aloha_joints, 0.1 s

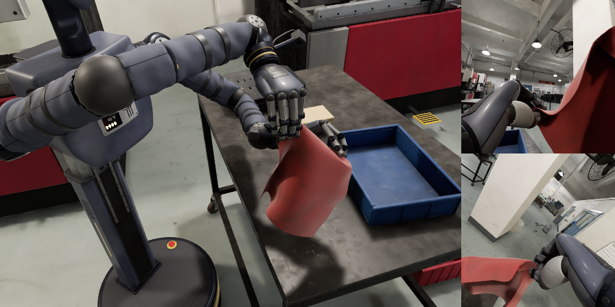R joints 116 -7 -99 72 -117 107 -78, 599 44 1240, 27 -23 -93, 77 -53 36, 0, tips 17 32 123, 19 47 124, 4 45 125, -12 47 122, -27 49 109. L joints 33 38 -47 109 -45 -53 121, 658 182 1110, 91 -29 -31, -42 -52 -74, 0, tips 16 -38 125, 25 -50 126, 3 -48 126, -13 -47 121, -27 -49 110. Torso joints 748. Camera 810 -461 1616, -46 64 -61, 84 54 -8
[0.579, 0.668, -0.818, 1.900, -0.790, -0.924, 2.114, 0.00, 0.016, -0.038, 0.125, 0.025, -0.050, 0.126, 0.003, -0.048, 0.126, -0.013, -0.047, 0.121, -0.027, -0.049, 0.110, 2.023, -0.121, -1.720, 1.248, -2.046, 1.873, -1.365, 0.00, 0.017, 0.032, 0.123, 0.019, 0.047, 0.124, 0.004, 0.045, 0.125, -0.012, 0.047, 0.122, -0.027, 0.049, 0.109, 0.748]

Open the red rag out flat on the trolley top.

[0.686, 0.757, -0.868, 1.878, -0.643, -0.789, 2.032, 0.00, 0.017, -0.062, 0.116, 0.020, -0.038, 0.121, 0.004, -0.041, 0.122, -0.013, -0.047, 0.121, -0.027, -0.049, 0.110, 2.024, -0.108, -1.732, 1.264, -2.058, 1.868, -1.361, 0.00, 0.016, 0.045, 0.119, 0.019, 0.037, 0.121, 0.004, 0.041, 0.123, -0.012, 0.047, 0.122, -0.027, 0.050, 0.109, 0.747]
